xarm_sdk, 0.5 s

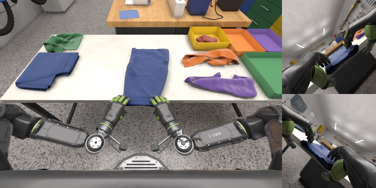R 382 -64 12, 67 26 -70, 65 26 72, 51, tips 15 14 125, 21 80 126, 3 80 126, -13 80 122, -28 83 109. L 385 75 11, 67 -28 -69, -64 26 -72, 52, tips 15 -13 124, 21 -81 125, 4 -81 125, -12 -81 122, -27 -83 109. Base. Head 0 55. Camera 93 0 537, 57 0 -82, 0 -100 0
right.set_servo_cartesian([381.5, -64.2, 11.9, 134.1, 0.0, 111.6])
right.set_gripper_position(455)
right.move_thumb(15.1, 13.9, 124.5)
right.move_index(21.3, 80.1, 125.5)
right.move_middle(3.5, 80.5, 125.5)
right.move_ring(-12.8, 80.4, 121.8)
right.move_little(-27.6, 82.7, 109.1)
left.set_servo_cartesian([385.0, 74.5, 10.7, -133.8, -0.3, -112.4])
left.set_gripper_position(463)
left.move_thumb(14.9, -13.3, 124.0)
left.move_index(21.0, -80.6, 125.4)
left.move_middle(4.0, -80.6, 125.4)
left.move_ring(-12.3, -81.2, 121.5)
left.move_little(-27.3, -82.8, 109.1)
base.move(0.0, 0.0, 0.0)
head.move(0.0, 55.0)

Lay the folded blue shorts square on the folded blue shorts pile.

right.set_servo_cartesian([382.3, -65.1, 11.0, 134.1, 0.0, 111.6])
right.move_thumb(15.1, 14.1, 124.5)
right.move_index(21.2, 79.4, 125.6)
right.move_middle(3.5, 80.2, 125.5)
right.move_ring(-12.7, 80.6, 121.8)
right.move_little(-27.5, 82.9, 109.1)
left.set_servo_cartesian([386.1, 72.9, 10.7, -133.8, -0.4, -112.4])
left.set_gripper_position(464)
left.move_thumb(15.0, -13.1, 124.0)
left.move_index(21.1, -80.2, 125.4)
left.move_middle(4.1, -80.4, 125.4)
left.move_ring(-12.4, -81.6, 121.5)
left.move_little(-27.2, -82.5, 109.5)
base.move(0.3, -0.2, 0.0)
